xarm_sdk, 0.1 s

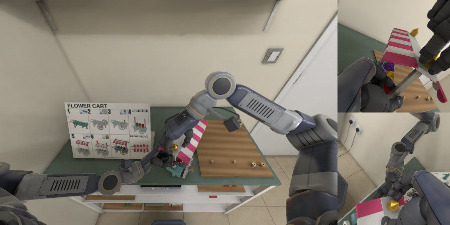R 343 -29 254, 0 -1 -100, -33 95 -1, 38, tips 15 20 124, 24 73 126, 6 74 125, -10 40 65, -21 39 58. L 346 -27 155, -8 -96 -26, -100 8 0, 0, tips 16 -35 124, 16 -53 125, 7 -44 67, -10 -41 60, -21 -40 54. Base. Head 0 41. Camera 117 0 611, 75 0 -66, 0 -100 0
right.set_servo_cartesian([343.4, -29.1, 254.1, -179.6, -0.2, -161.0])
right.set_gripper_position(337)
right.move_thumb(15.4, 20.4, 124.2)
right.move_index(23.9, 73.2, 125.5)
right.move_middle(6.4, 73.7, 125.4)
right.move_ring(-9.9, 40.5, 65.0)
right.move_little(-20.7, 38.6, 58.4)
left.set_servo_cartesian([346.0, -26.6, 155.1, -179.7, -74.9, -94.9])
left.set_gripper_position(0)
left.move_thumb(15.7, -35.1, 124.0)
left.move_index(16.4, -53.4, 125.1)
left.move_middle(6.6, -44.0, 67.3)
left.move_ring(-9.8, -41.4, 59.7)
left.move_little(-21.0, -40.2, 54.2)
base.move(0.0, 0.0, 0.0)
head.move(0.0, 41.3)

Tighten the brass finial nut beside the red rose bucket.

right.set_servo_cartesian([343.5, -29.1, 254.0, -179.5, -0.2, -161.0])
right.set_gripper_position(334)
right.move_thumb(15.2, 20.5, 124.2)
right.move_index(23.8, 73.8, 125.6)
right.move_middle(6.4, 73.9, 125.5)
right.move_little(-20.7, 38.7, 58.9)
left.set_servo_cartesian([346.3, -26.5, 155.0, -179.7, -75.0, -94.9])
left.move_thumb(15.8, -38.9, 123.0)
left.move_index(16.4, -51.2, 124.3)
left.move_ring(-9.9, -41.0, 59.8)
left.move_little(-21.1, -40.4, 54.9)
base.move(0.0, 0.1, 0.0)
